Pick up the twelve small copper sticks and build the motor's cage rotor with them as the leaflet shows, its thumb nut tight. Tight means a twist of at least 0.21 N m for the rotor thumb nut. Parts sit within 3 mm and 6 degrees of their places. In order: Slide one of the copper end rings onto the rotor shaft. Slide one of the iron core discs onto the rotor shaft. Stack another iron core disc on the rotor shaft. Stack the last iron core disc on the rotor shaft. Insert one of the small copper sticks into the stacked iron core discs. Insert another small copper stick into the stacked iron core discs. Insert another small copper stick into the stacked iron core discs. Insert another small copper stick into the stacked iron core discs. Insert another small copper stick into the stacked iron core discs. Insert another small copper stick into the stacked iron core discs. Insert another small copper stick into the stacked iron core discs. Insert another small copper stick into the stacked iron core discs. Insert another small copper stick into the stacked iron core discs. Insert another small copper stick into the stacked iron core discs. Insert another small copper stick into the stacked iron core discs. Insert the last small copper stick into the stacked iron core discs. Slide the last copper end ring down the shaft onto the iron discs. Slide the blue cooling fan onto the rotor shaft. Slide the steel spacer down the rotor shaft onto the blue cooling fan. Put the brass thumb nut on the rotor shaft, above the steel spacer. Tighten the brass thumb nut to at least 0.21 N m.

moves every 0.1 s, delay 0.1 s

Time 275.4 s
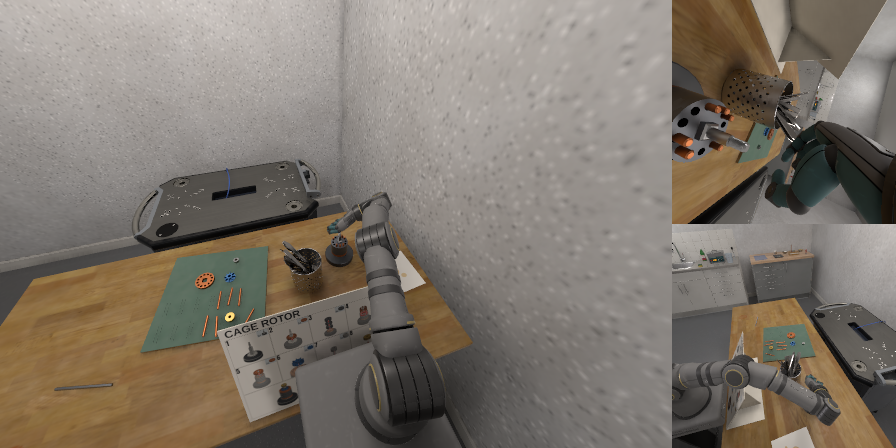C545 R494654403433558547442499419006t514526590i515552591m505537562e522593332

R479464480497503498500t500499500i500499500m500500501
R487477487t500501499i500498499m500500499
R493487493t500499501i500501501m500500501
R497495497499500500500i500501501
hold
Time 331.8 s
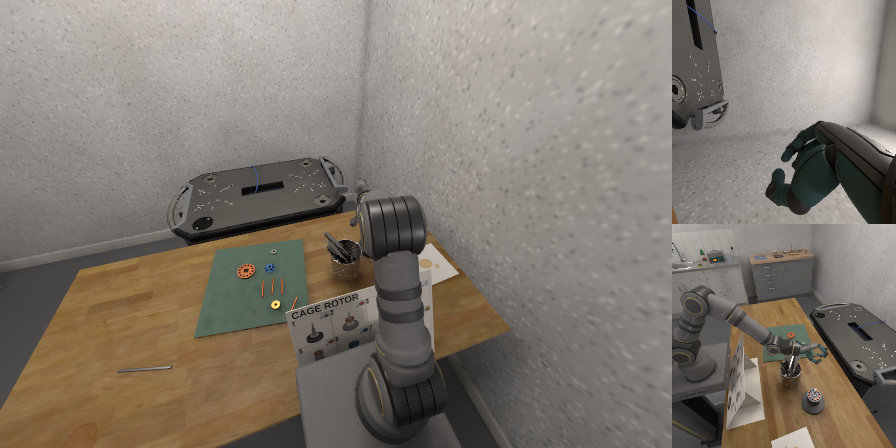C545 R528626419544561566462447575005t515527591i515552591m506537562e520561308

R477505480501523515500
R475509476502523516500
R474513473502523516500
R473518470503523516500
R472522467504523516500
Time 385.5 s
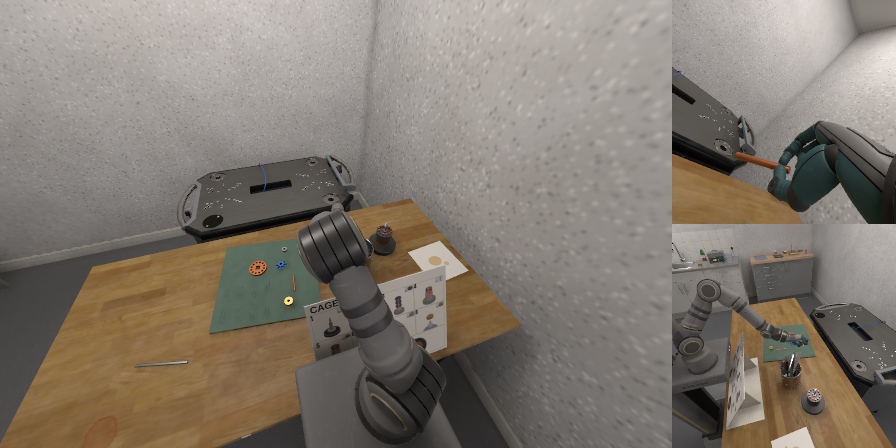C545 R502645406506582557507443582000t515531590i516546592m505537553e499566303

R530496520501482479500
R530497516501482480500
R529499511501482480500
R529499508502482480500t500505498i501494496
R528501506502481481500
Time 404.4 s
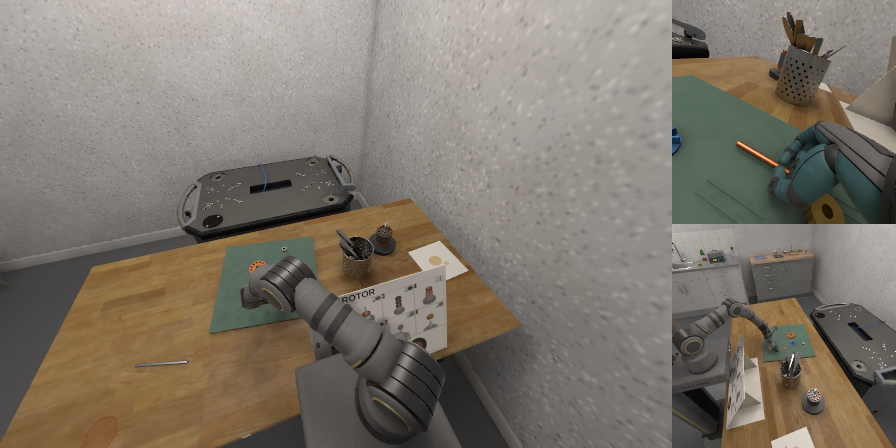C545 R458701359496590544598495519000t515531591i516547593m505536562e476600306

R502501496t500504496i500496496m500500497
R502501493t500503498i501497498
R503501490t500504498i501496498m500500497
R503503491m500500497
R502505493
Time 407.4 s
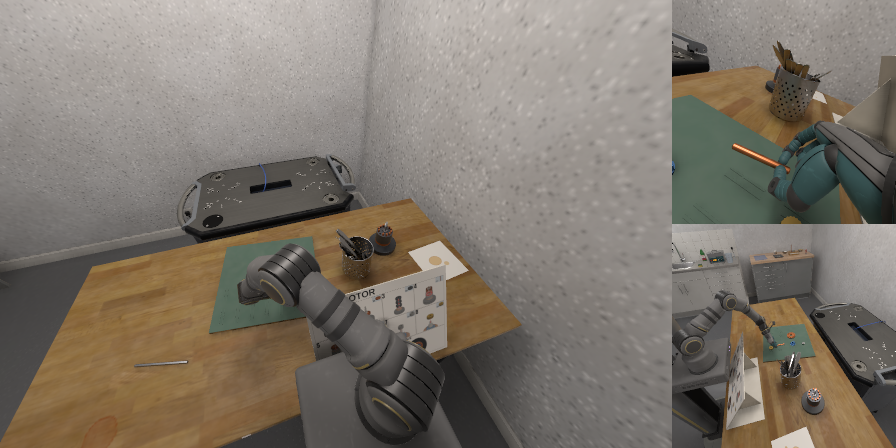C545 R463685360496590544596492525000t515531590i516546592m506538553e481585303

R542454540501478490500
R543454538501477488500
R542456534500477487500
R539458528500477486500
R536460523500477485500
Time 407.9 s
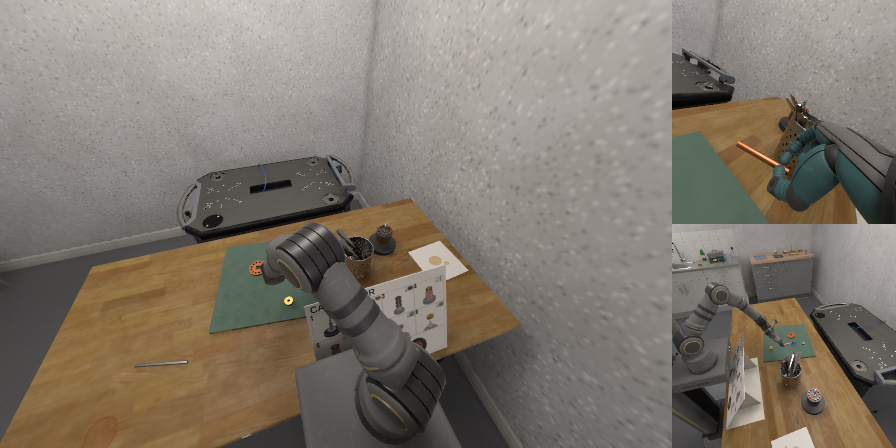C545 R478668373496590543583479552000t516531591i516546592m506538553e491570302

R534463520500478484500
R532465519501478484500
R531468519501479483500
R531470520502479482500
R531472521502480482500
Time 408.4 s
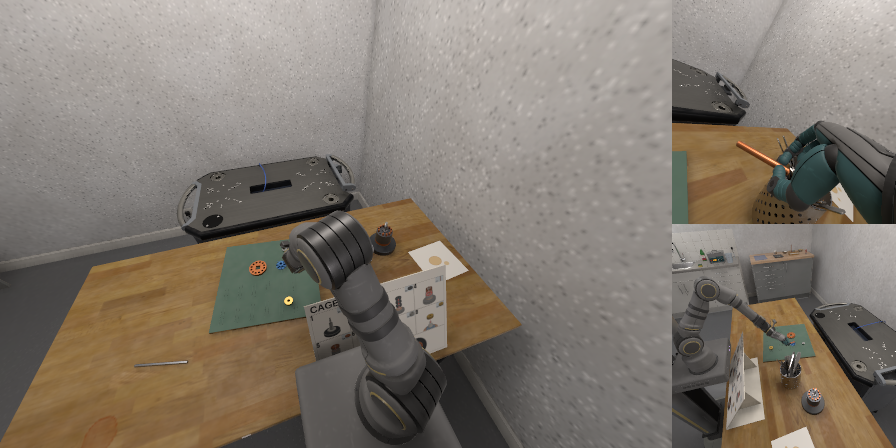C545 R490655381503590544558463572000t516531591i516546592m506538553e500562298

R530474522503480481500
R529477523503481480500
R529480524504482480500
R529483525504483479500
R528485526505484479500
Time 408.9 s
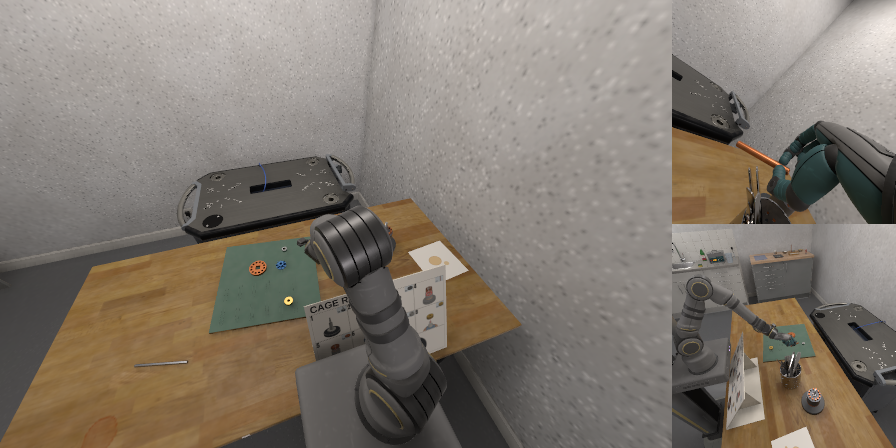C545 R501646390514586549527449581000t516531591i516546592m506538553e505559297

R528487526505484478500
R527489526505484478500
R527491525505484478500
R527492523505484478500
R527494520506484479500
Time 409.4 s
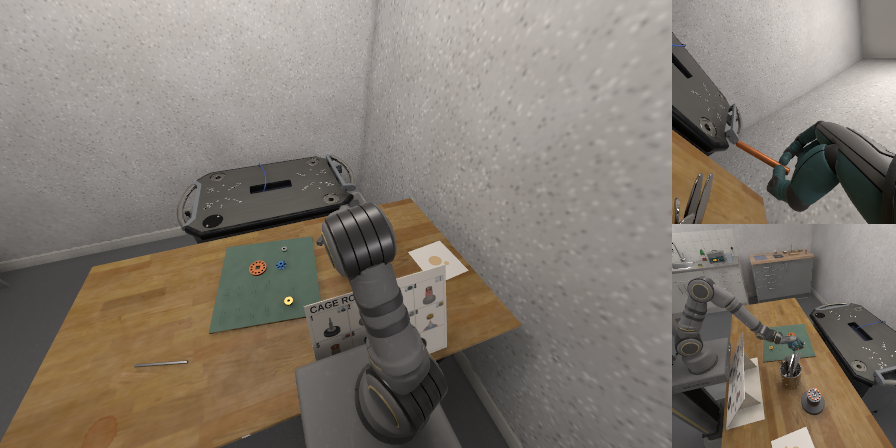C545 R512642400527576559494440580000t516531591i516546592m506538553e507560301

R527495517506484479500
R527498514505484479500e504508515
R526500512505483479500
R525502509505483479500
R524504507505483479500
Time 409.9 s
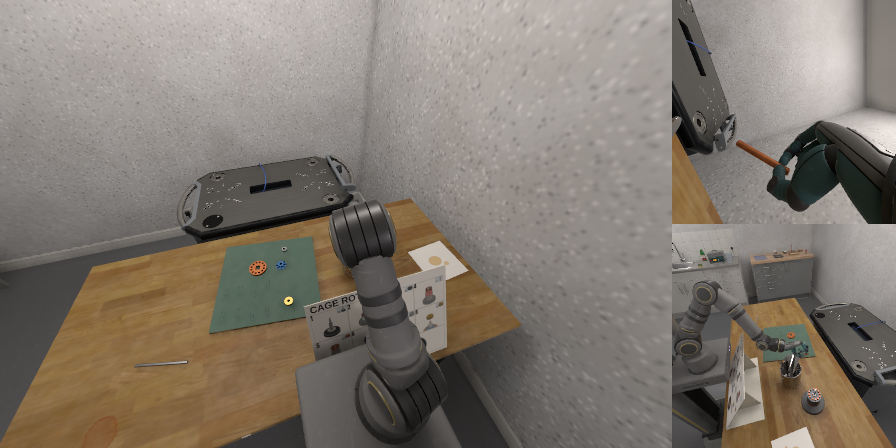C545 R522640406533563570461441571000t516531591i516546592m506538553e509563307

R522506505505483479500
R520508504504483479500
R518510504504483479500
R517512504503483479500
R517513506503483479500
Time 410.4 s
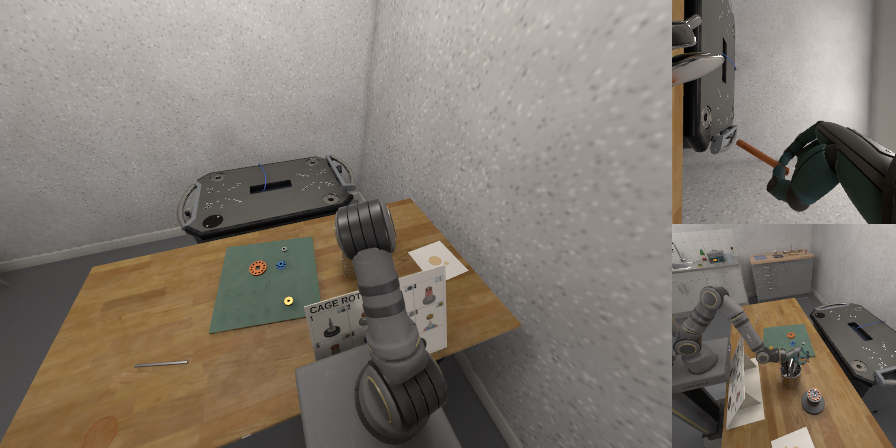C545 R529643408532550581432453556000t516531591i516546592m506538553e511569313

R516513507503483479500
R517513508502482479500
R518512509501481480500
R520510509499480481500
R522508508498480482500
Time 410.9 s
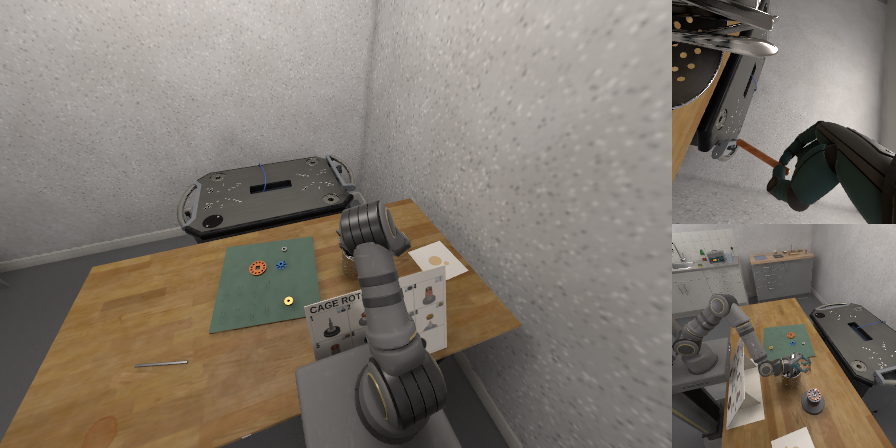C545 R535647411524540589411473536000t516531591i516546592m506538553e514576321

R524506507496479483500
R525506507495479484500
R525512506495480486500
R522521504495483488500
R515529502t499505497i501495497
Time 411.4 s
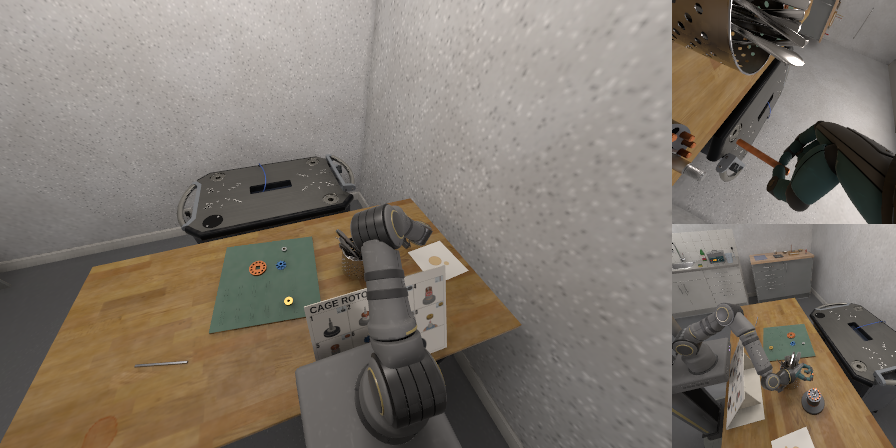C545 R542650419507541591401494510000t516531591i516546592m506538553e520582332

R509531501498494495500
R503523500
R501513500
hold
hold
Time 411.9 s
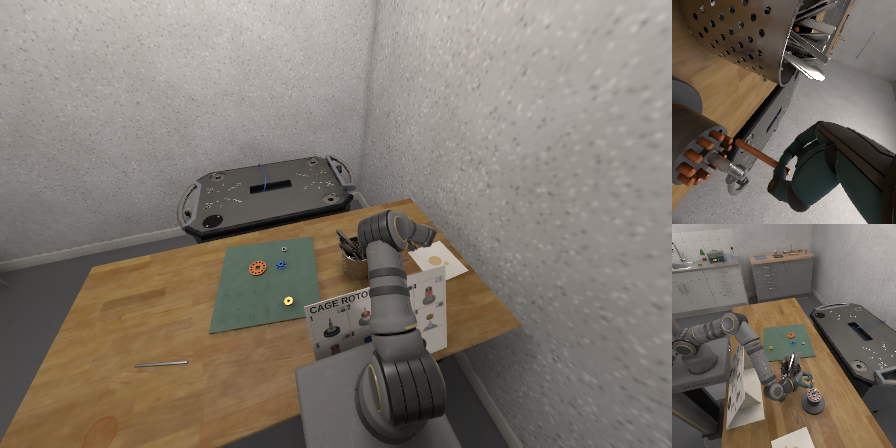C545 R544658420504542591400498505000t515531590i516546592m506538553e523588335

hold
R500500500
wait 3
R499500500
hold
hold
R500504501
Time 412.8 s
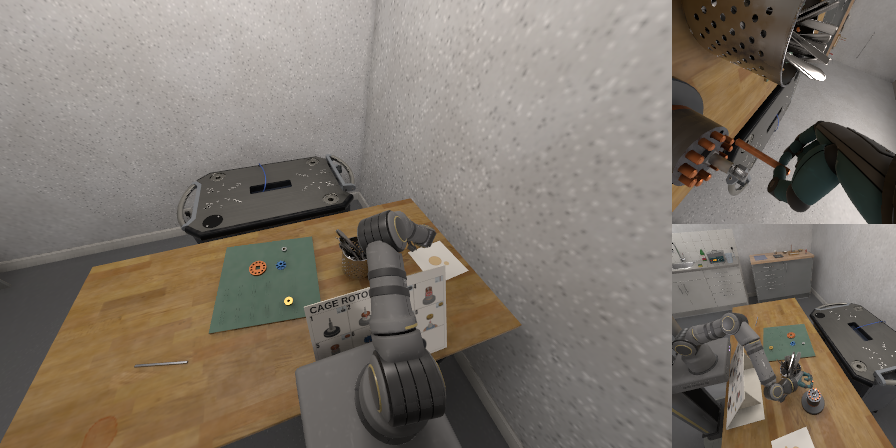C545 R544658420504542591400498505000t515531590i516546592m506538553e523588335

R501508501
R501512501
R501513501
R500511500
R500509500
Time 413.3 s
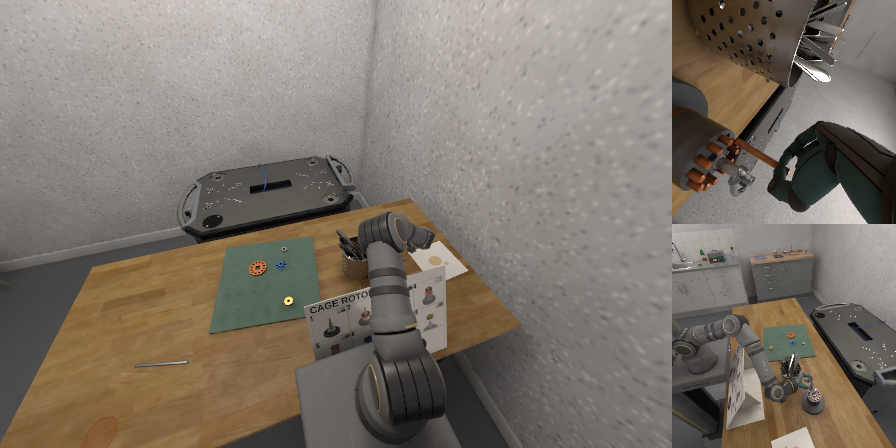C545 R544661420504542591400498505000t515531590i516546592m506538553e523591336

hold
hold
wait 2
R500500500
R500501501
R500502501
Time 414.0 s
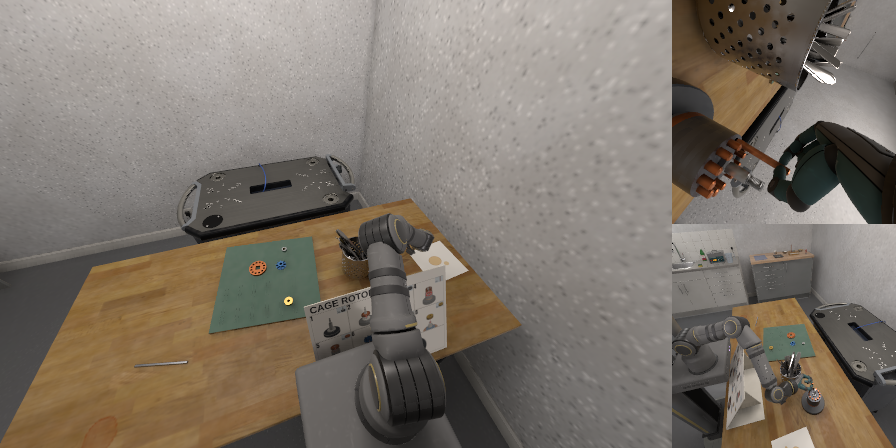C545 R544663420504542591400498505000t515531590i516546592m506538553e524592336

R501502501
R501503500
R500503500
hold
hold
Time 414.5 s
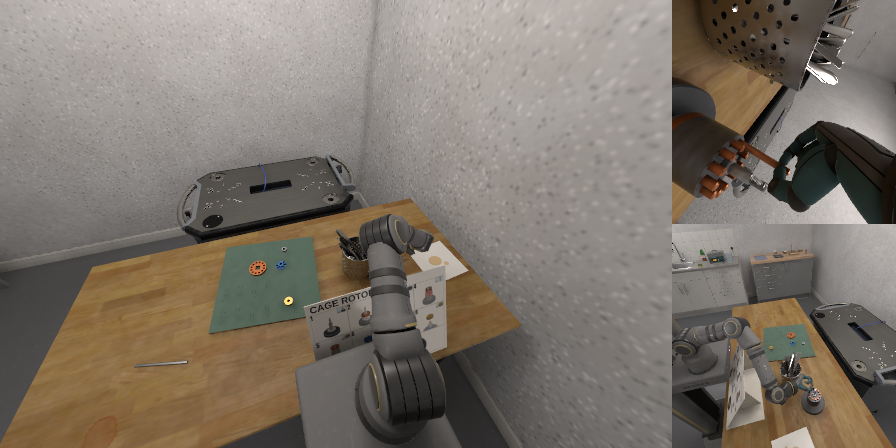C545 R544664420504542591400498505000t515531590i516546592m506538553e524593337

hold
hold
R500501499501500500500
R500502498502500500500
R500503498503500499500
R500505498504500499500
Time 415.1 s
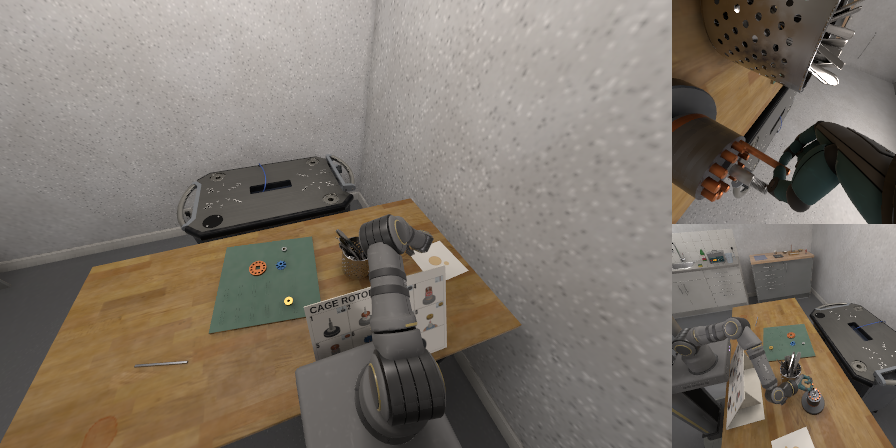C545 R544665420504541591400498505000t515531590i516546592m506538553e524593337

R500509498
R500515499
R500519499
R500521500
R500516500
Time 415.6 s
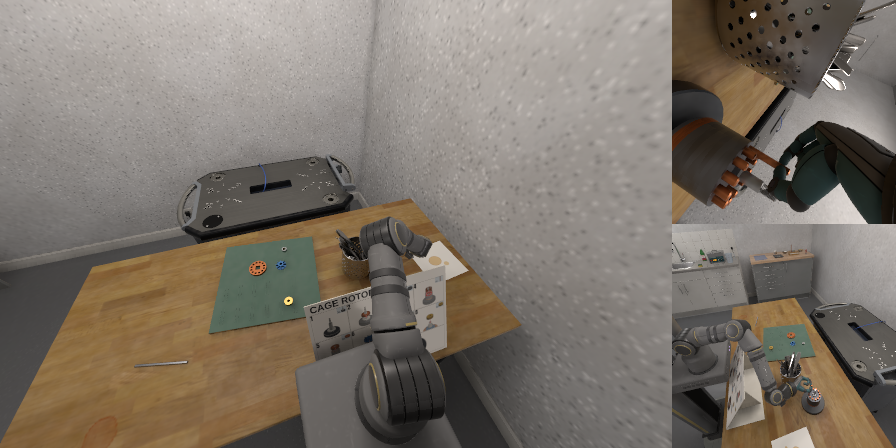C545 R544669419504538592400499505000t515531590i516546592m506538553e525597338

R500510500
hold
hold
hold
hold
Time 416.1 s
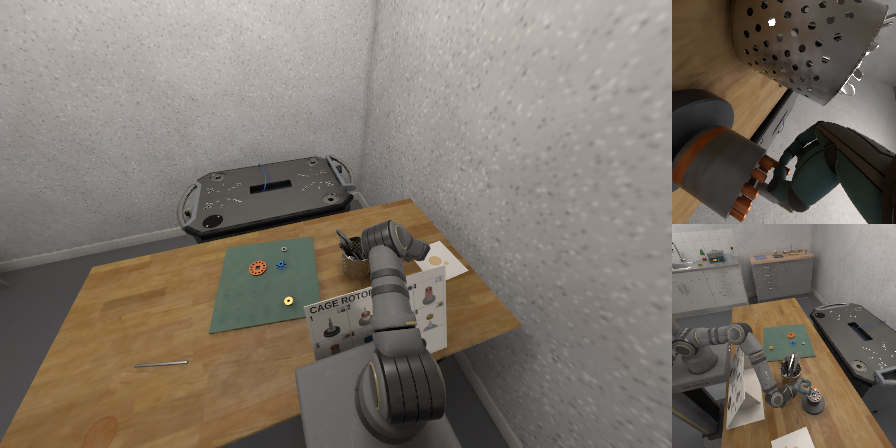C545 R544673419504538592400499505000t515531590i516546592m506538553e525599338

Rt500503499i500497499
Rt501500500i500499500
Rt500499500i500501500
Rt500498500i500502500
Rt500497500i500503500
Rt500497500i500503500
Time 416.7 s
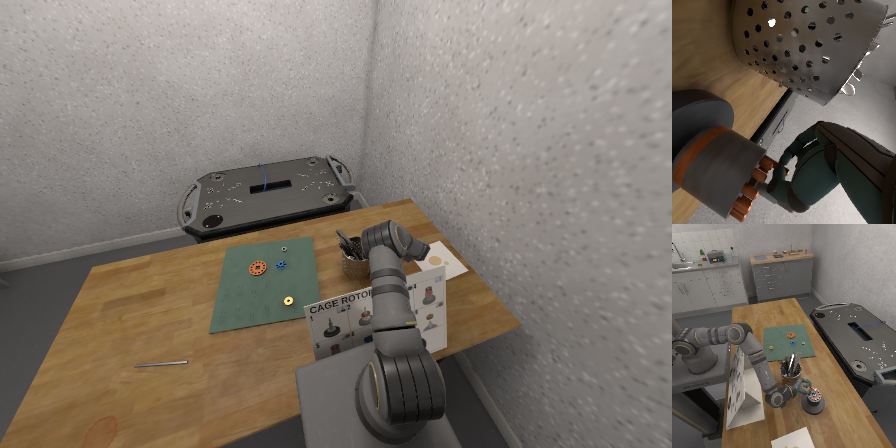C545 R544673419504538592400499505001t515529591i515547592m506538553e525599338

Rt500496500i499506500m500499504
Rm500500505
Rm500500505
Rm500500505
R500496500m500500504e496500500
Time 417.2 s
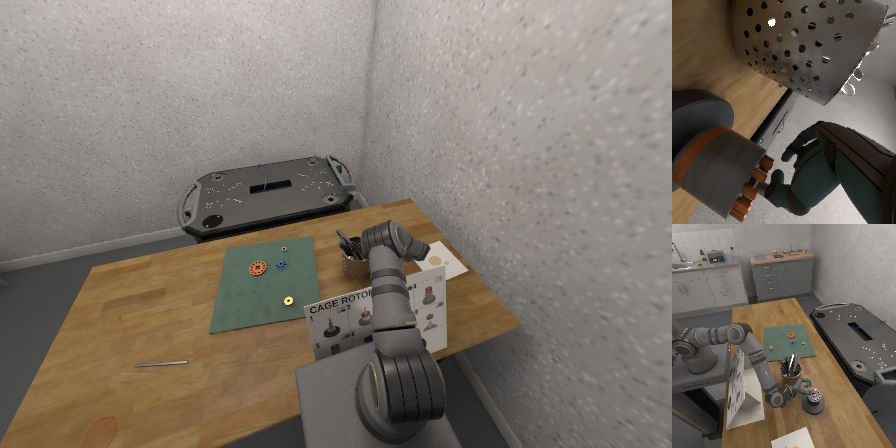C545 R544673419504538592400499505008t515525591i515554592m506537558e525599338

R500490500m500499504
R500481500
R500472500
R500468500
R500469500
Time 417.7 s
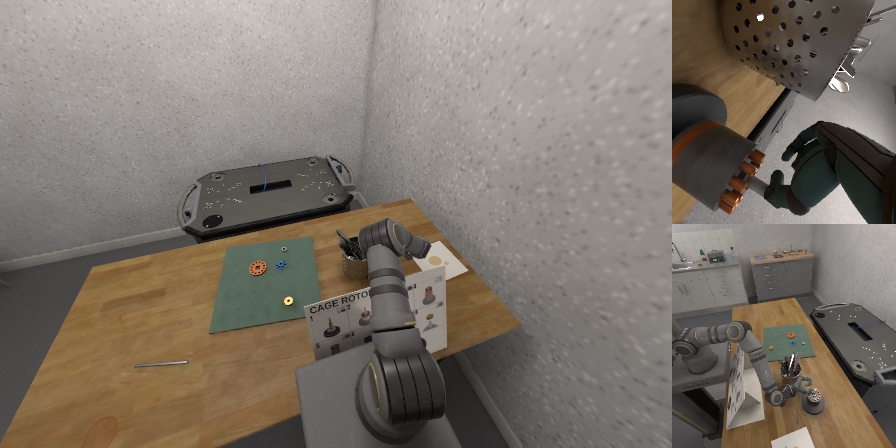C545 R544667419504538592400499505008t515525591i515554592m506536562e523594337

R500476500
hold
hold
hold
hold
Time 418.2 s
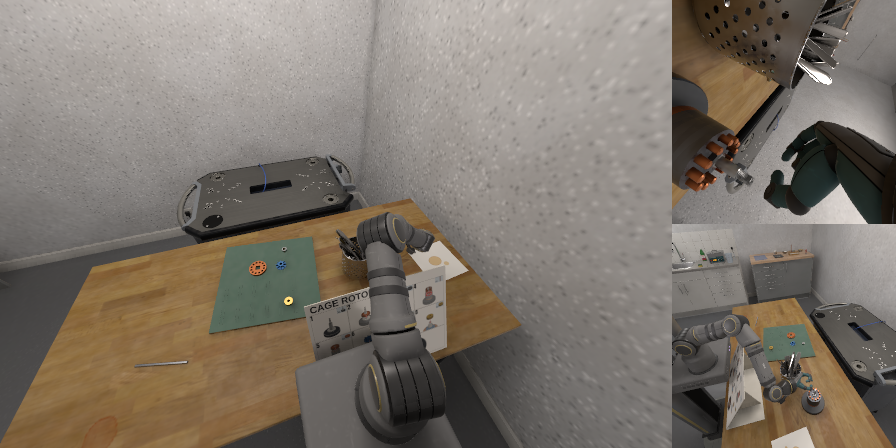C545 R544660419504538592400499505008t515525591i515554592m506536562e522590336

R500499500
hold
Rt500500501i500501501
Rt500494507i499508508
Rt500481513i498521513
Rt499472512i498530510
Rt500471506i500525504
Rt498481501i500513500
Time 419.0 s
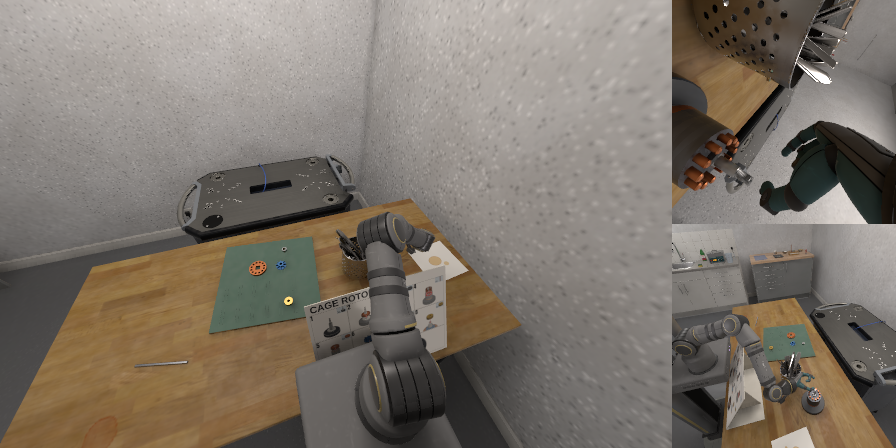C545 R544660419504538592400499505042t515504604i512580605m506536562e522590336

Ri500505499
Rt498497499i500502499
hold
hold
hold
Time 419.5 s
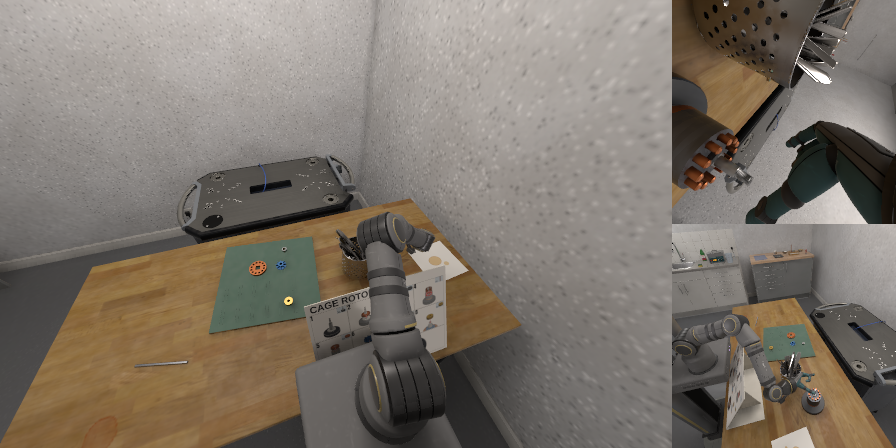C545 R544660419504538592400499505059t513490603i513586605m506536562e522590336

R499499500
R489494500500502503500
R477489499500505507500
R460481497499508511500
R447477496498510515500
R438473494497512517500
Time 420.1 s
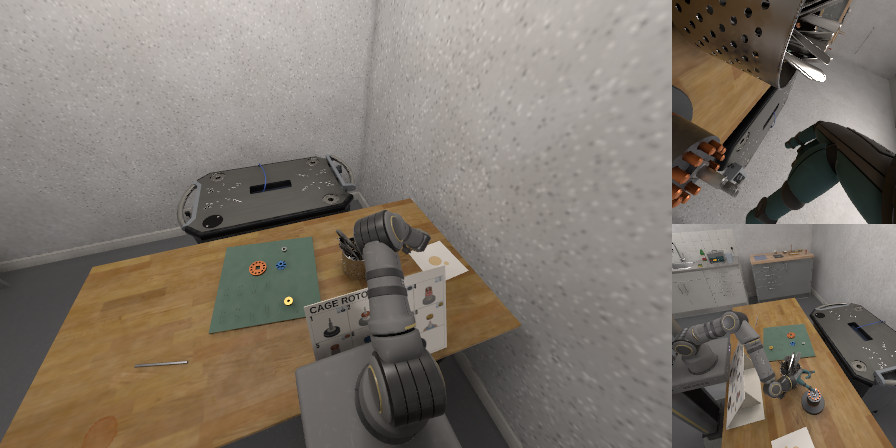C545 R537657419507539592401492510058t513490603i513586605m506536562e517584333

R432471493497514519500
R429471492496515520500
R428471490496515521500
R428473489495515521500e475470464
R429475488495515521500
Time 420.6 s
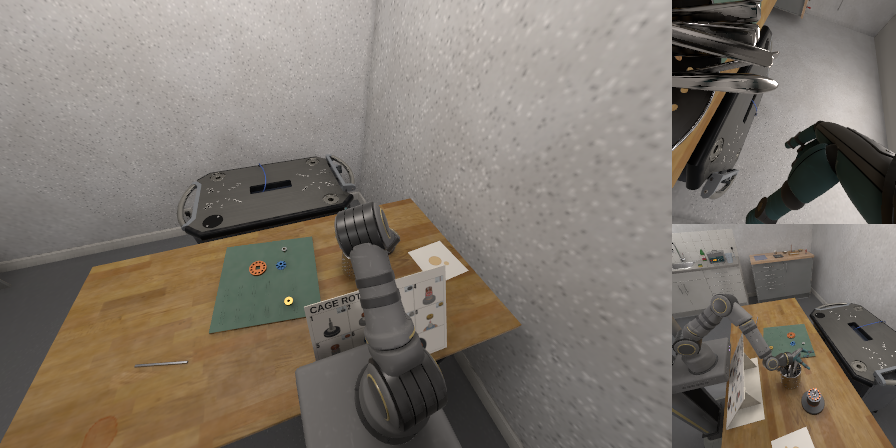C545 R513648411514545588410469530059t513490603i513586605m506536562e508572315

R431480487493515521500
R434485486492516521500
R438493485491515521500
R442500484490515520500
R447509484489514520500
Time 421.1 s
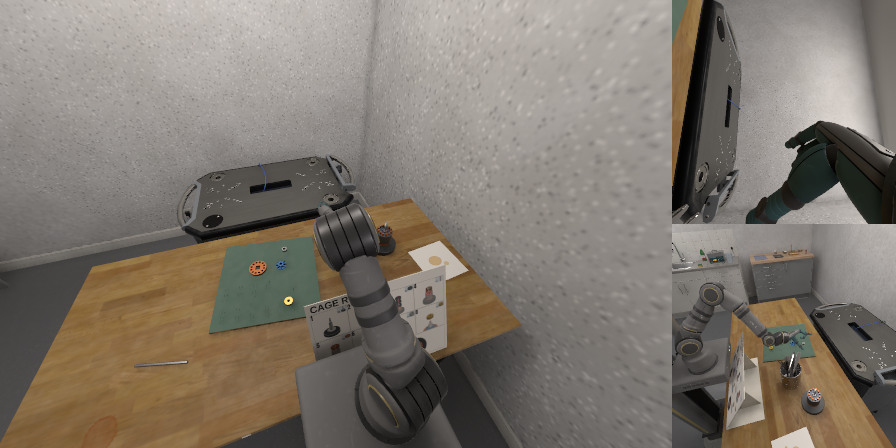C545 R488642405517558580429450550059t513490603i513586605m506536562e501566305

R450515484488514520500
R454521484488513520500
R457525484487512520500
R460529484486512520500
R462532485486512520500
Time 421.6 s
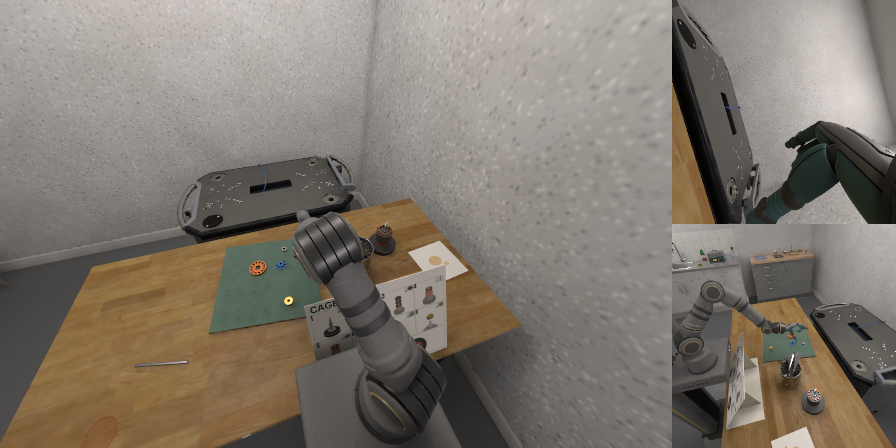C545 R470648399513573567454444569059t513490603i513586605m506536562e494569302

R463534485486512519500
R465536485486511519500
R465536484486511519500
R467535485485511520500
R467534486485511520500
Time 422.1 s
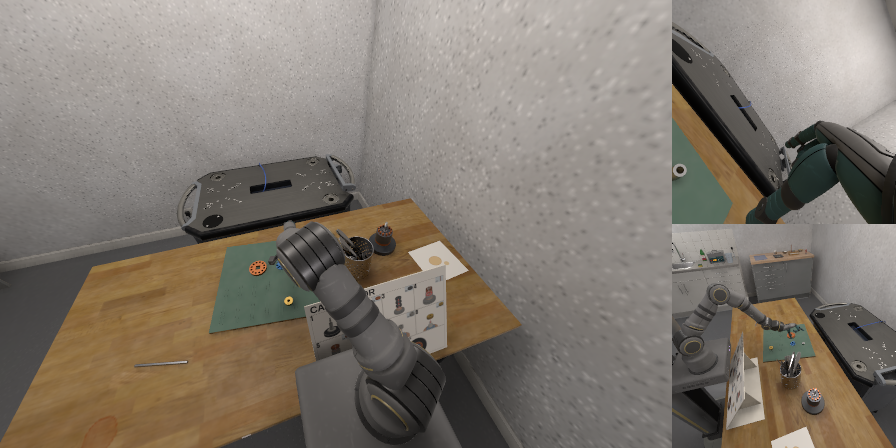C545 R456662393501586551479450584059t513490603i513586605m506536562e488575304

R467533486485511520500
R468532486486511520500
R468530487486512520500
R469529487486512520500
R469527488486512520500
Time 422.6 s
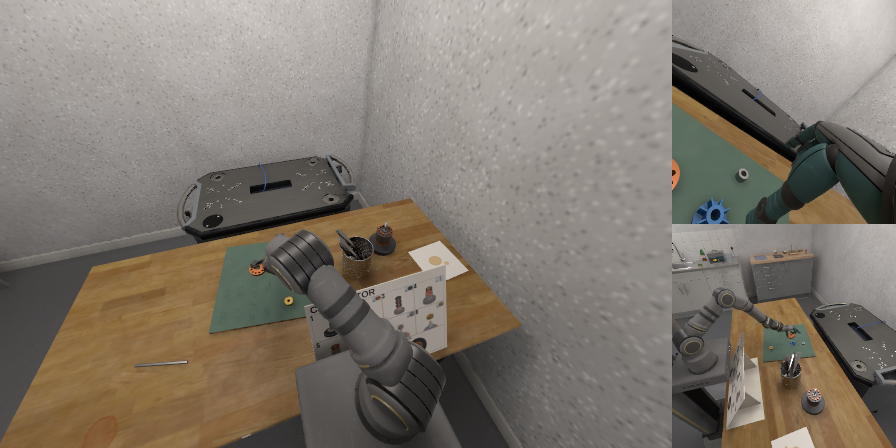C545 R442675387485592535504465594059t513490603i513587605m506536562e484583306

R470525488486512520500
R470524488486511520500
R471522489487511519500
R473520490487511518500
R478516492489510515500
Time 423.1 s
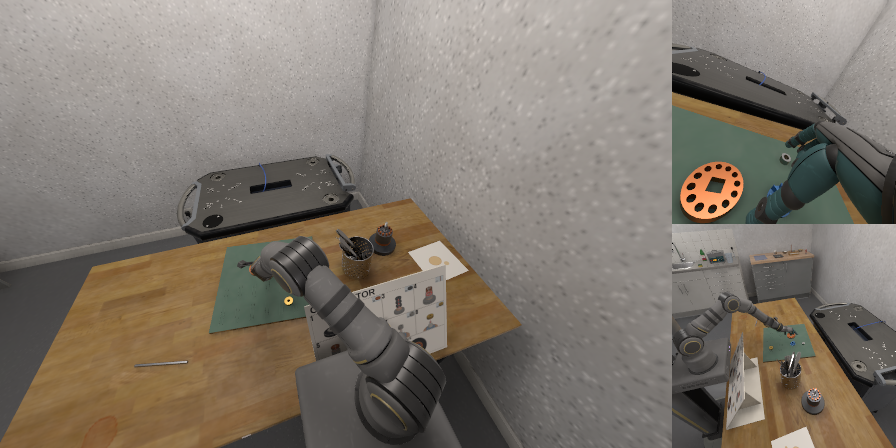C545 R430684382465591522525486596059t513490603i513587604m506536562e482590309

R483512493491507512500
R489507495495505508500
hold
R498501499499501502500
hold
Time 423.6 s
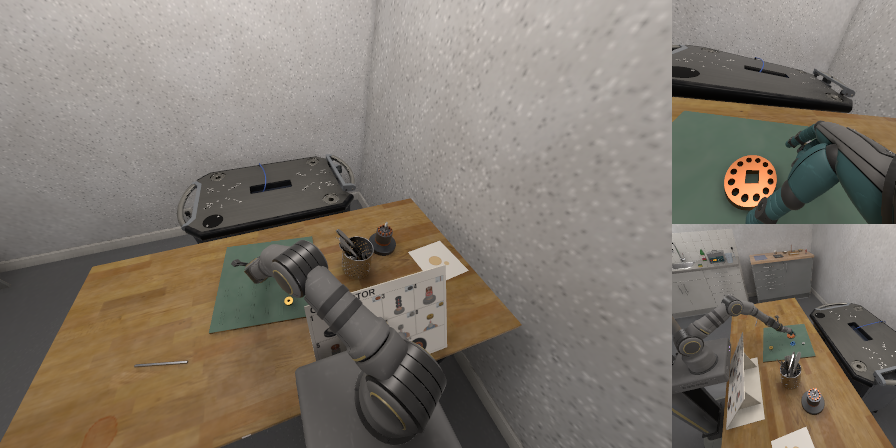C545 R424688379456588518534498594059t513490603i513587604m506536562e482594311

hold
hold
hold
R501499501
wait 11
R494505503
R486512505
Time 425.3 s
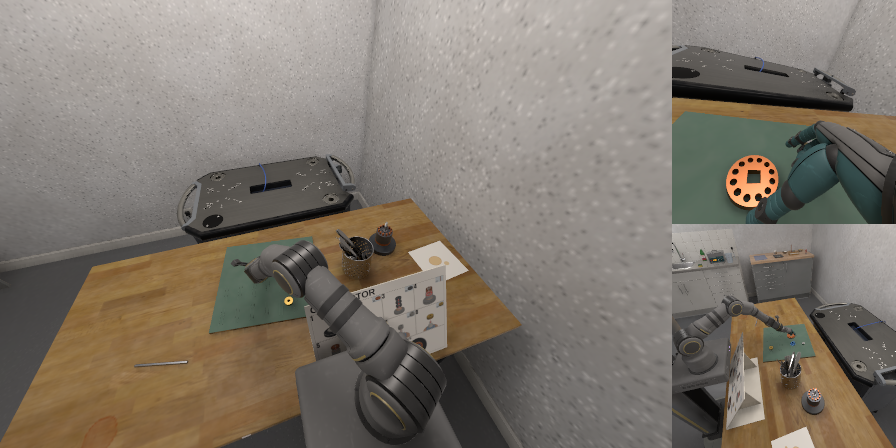C545 R424688380455588517534499594059t513490603i513588604m506536562e482594311

R482521507
R484526506
R490526504
R495522502
R498515501
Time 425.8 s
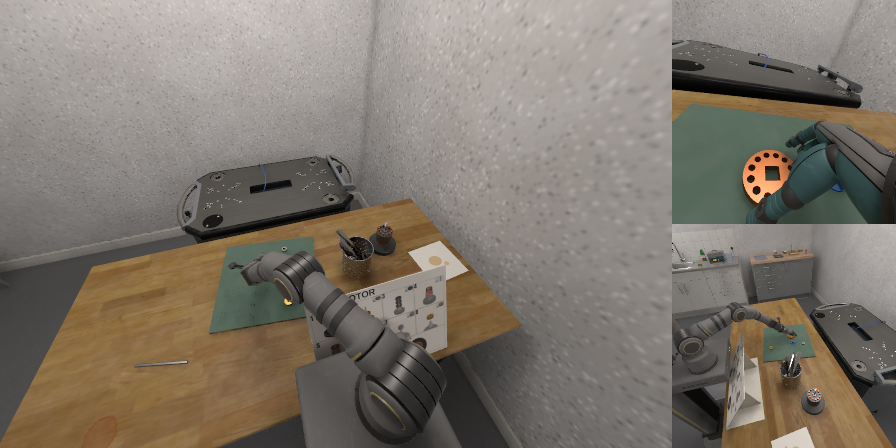C545 R418697382456588517534499594059t513490603i513588604m506536562e480606312

hold
hold
hold
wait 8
Rt500502500i500499500
Rt500509502i500495501
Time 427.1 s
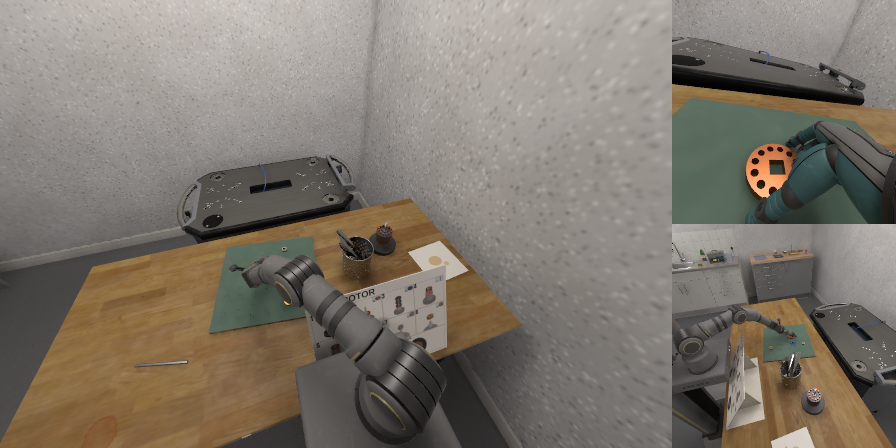C545 R418699382455588517534499594060t513490603i513588604m506536562e479608313

Rt500510502i500495501
Ri500496500
Rt499508501i500503499
hold
Rt499507501
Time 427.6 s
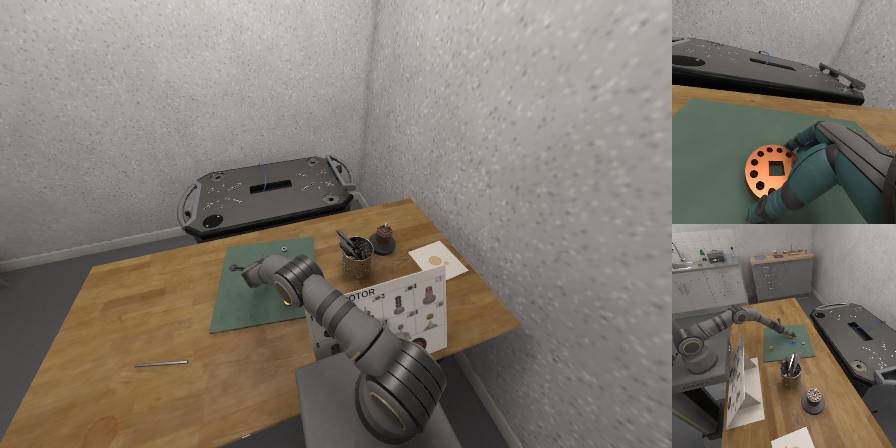C545 R418699381455588517534499594052t514494604i513582606m506536562e479607313

Rt499507500
Rt499508500
hold
Rt499508500
Rt498508500
hold
Rt498507501i500498501
Rt499516500i500488502m500500498
Rt500526499i501479502m500500497
Rt500528498i501478502
Ri501479501m500500497
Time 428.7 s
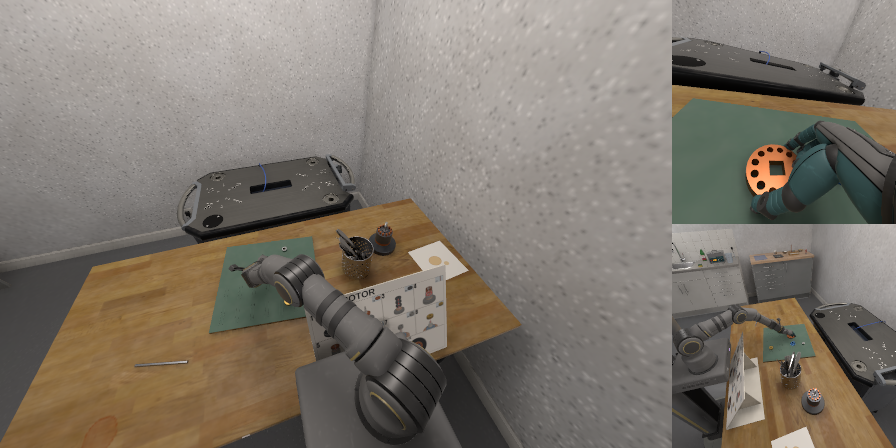C545 R418699382455588517534499594043t515502604i513579607m506536560e479607313

Rt499527497m500500497
hold
Rm500500497
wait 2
R501501501502500500500t499519499i500485501m500500499
R501501501503500499500t500505501i500496501m500500501
R501501500t500499500i500501500
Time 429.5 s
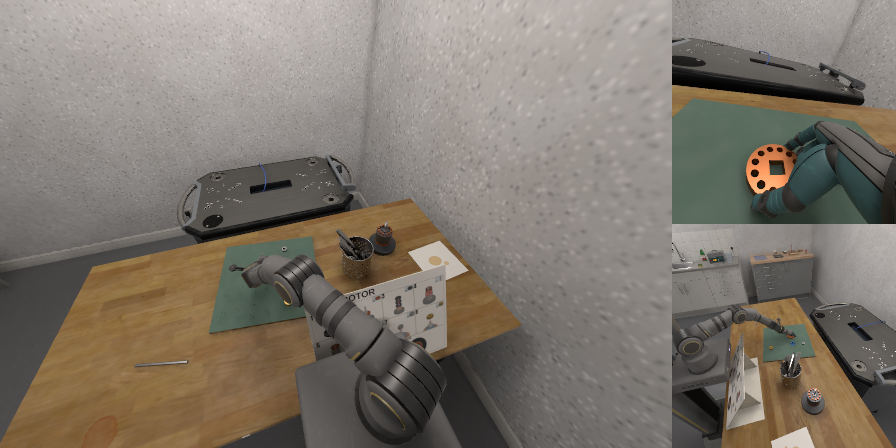C545 R418699382455588517534499594043t515502604i512579606m506536555e479607312

R501501500503500499500t500499500i501501500
R500501499t499499500i500501500
Rt499498500i500502500
Rt499497500i500502499
hold
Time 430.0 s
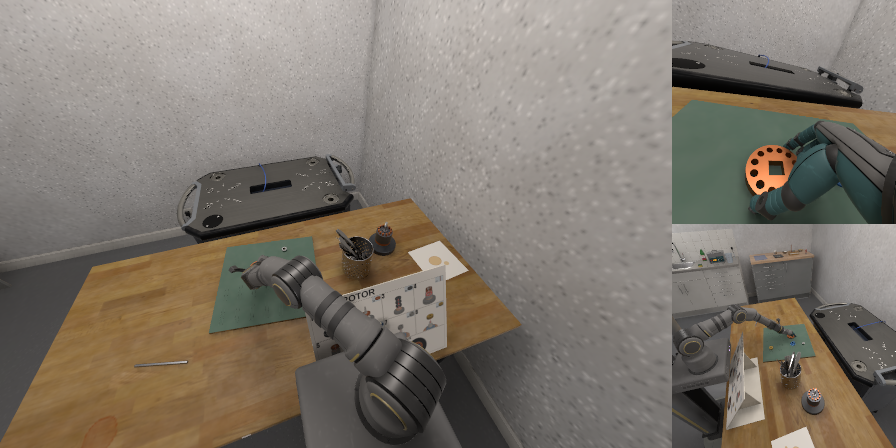C545 R418698382455587519534496594046t516500604i513582606m506536556e479607312

Rt498496499i500503499
hold
Rt496503501i500501500m500500506
Rt497513501i500491502m500500504
Rt498523500i501481502m500501501
Rt499525498i501477501m500500497
Ri501479501
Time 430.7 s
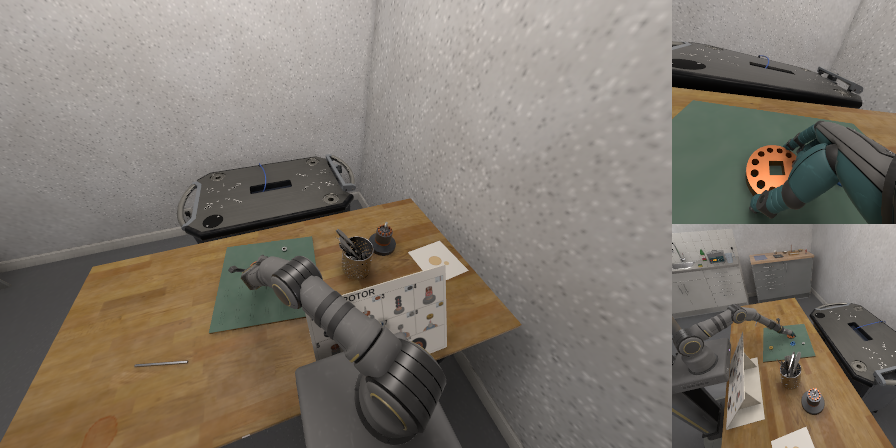C545 R418698381455587520534496594044t515502605i513580607m506537559e478607312

Rm500500497
hold
Rm500500497
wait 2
R501502501t499512500i500490501
R501503501t500501500i500499500m500500501
R501504501t500499500i500501500
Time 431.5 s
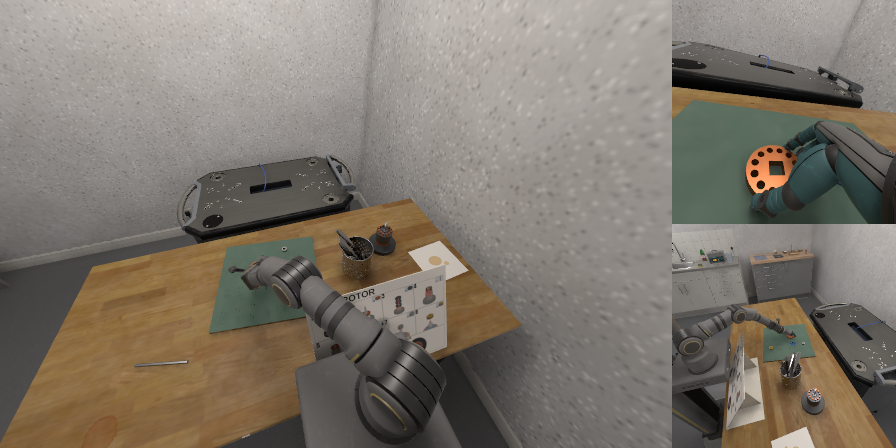C545 R418698381455587519533496594043t516502605i512579606m506536554e479607312

Rt500498500i500501500
Rt499498500i500501500
Ri500501500
Rt499498500
Rt498498500
R499504500501500499500i500499500
Ri500498500
Rt498497500i500497500
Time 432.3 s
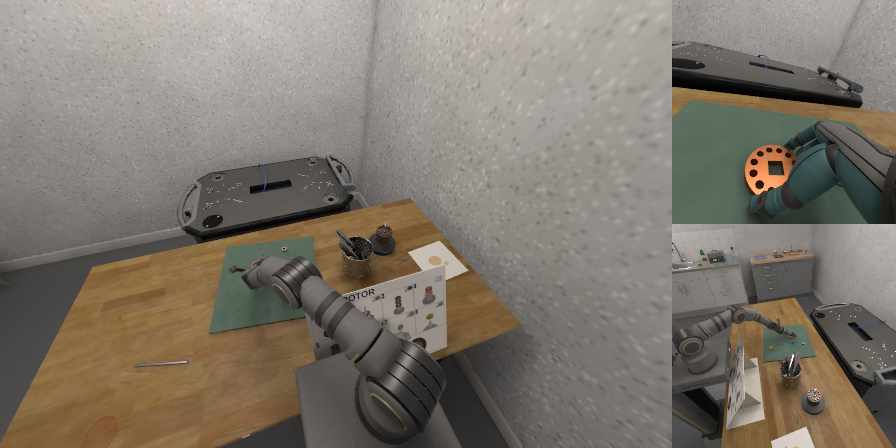C545 R418699382455587520533496594047t517500605i512581606m506536555e478607312

R499504499t497497500
Rt495499500i500501499m500500507
Rt496504500i500499500
Rt497514500i501489501m500501504
Rt498523499i501479501m500501498
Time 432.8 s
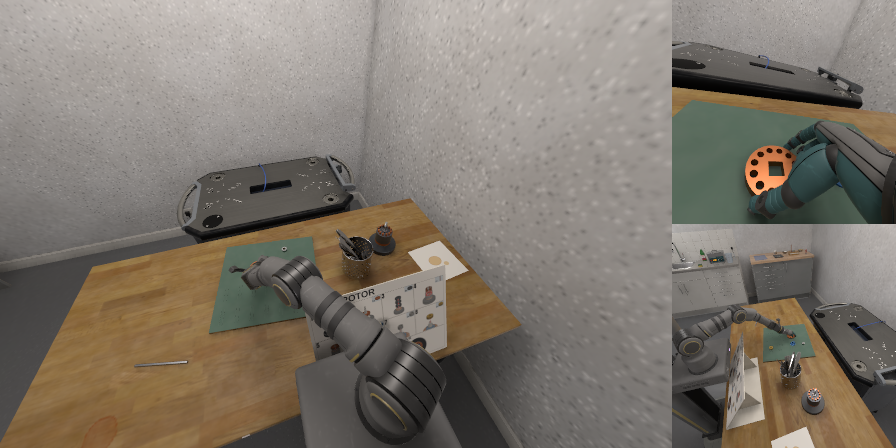C545 R418698382455587519533496594045t516501605i513580606m506536561e478607312

Rt498525499i501477501m500500497
Rt498525498i501477499m500500497
Rm500500497
hold
Rm500500497
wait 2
Rt499513500i501489501
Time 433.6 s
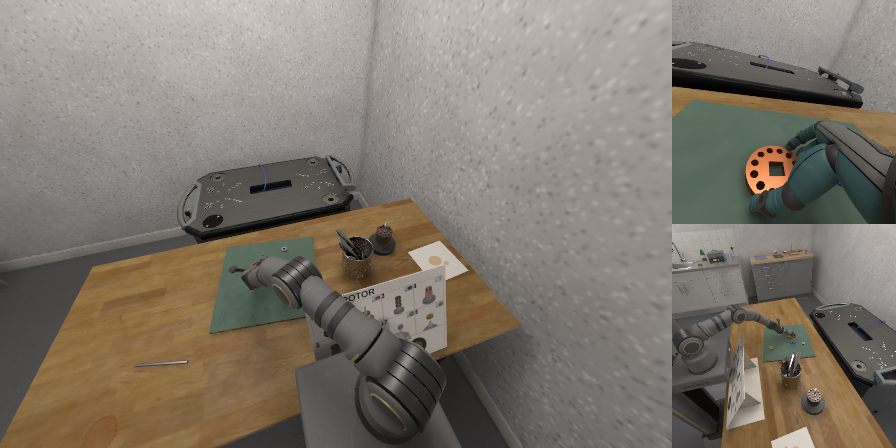C545 R418698382455587519533496594043t516501604i512578606m506537554e478607312

R500503501500501500500t500500501i500500501m500500501
R500503502499501500500t500499500i500501500
R500502502498500500500t500498500i500501500
R500502501498500500500t500498500i500502500
R500501501498500500500t500497500i500503500
Rt498492499i500505499m500500503
